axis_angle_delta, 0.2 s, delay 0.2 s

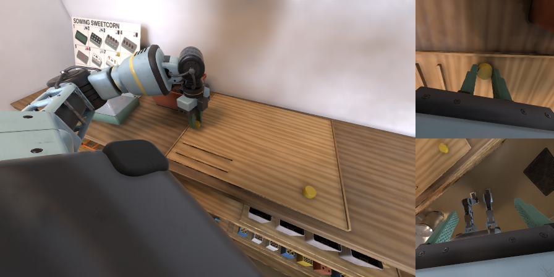R 339 -137 271, 0 0 -100, 0 -100 0, 110. L 457 389 33, 0 0 -100, 98 18 0, 28. Base. Head 46 48. Camera 195 57 406, 47 48 -74, 72 -70 0

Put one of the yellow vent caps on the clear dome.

right position: 0.0 0.0 0.0
left position: -0.2 0.2 5.5; gripper: 0.0
